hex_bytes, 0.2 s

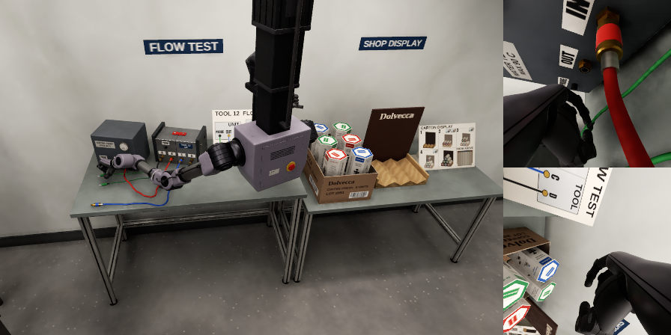R 301 819 1722, 92 35 16, -25 24 94, 13, tips 16 27 109, 23 66 110, 5 43 74, -11 40 66, -27 38 60. L -787 1162 1500, -59 78 -19, 51 18 -84, 1, tips 15 -34 108, 22 -56 110, 5 -44 69, -11 -40 61, -27 -38 56. Base. Camera 1191, 2 59 81, 100 -3 0

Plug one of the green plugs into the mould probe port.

800800800800800800DDB8008008008008008008008008008008008008008008007898746F494685BA34FFF80080080080080D7F28007FF7DE7FF7F37E08008007EB800800800
